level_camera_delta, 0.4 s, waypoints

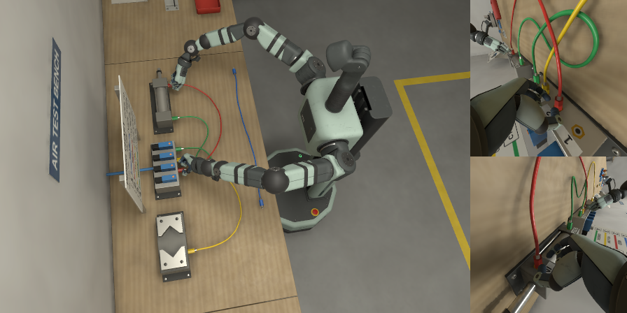R -209 1468 999, -69 72 1, 16 18 -97, 11, tips 16 22 91, 15 53 93, 5 37 53, -8 36 47. L -140 1469 572, -65 72 -24, 16 -17 -97, 10, tips 16 -23 91, 15 -54 92, 6 -38 53, -9 -36 47. Base. Camera 1522, 6 92 40, 100 -6 0

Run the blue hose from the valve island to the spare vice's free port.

R550446507500500500506t498497499i499507499m500499509r500498508 L549445507500500500507t498504499i499494500m500501510r501502508 B500500500
